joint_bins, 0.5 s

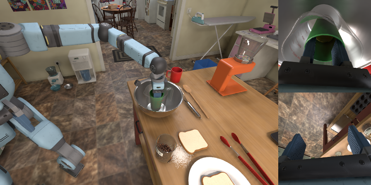R joints 91 11 -72 97 -87 108 -94, 510 32 358, 0 0 -100, 0 100 0, 94. L joints 76 65 -85 83 83 -81 49, 627 557 121, 3 3 -100, -50 87 1, 37. Torso joints 340. Camera 804 63 592, -37 65 -66, 87 49 -1

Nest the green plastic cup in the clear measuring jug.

128 128 128 127 128 128 128 255 126 127 128 126 128 130 127 110 128
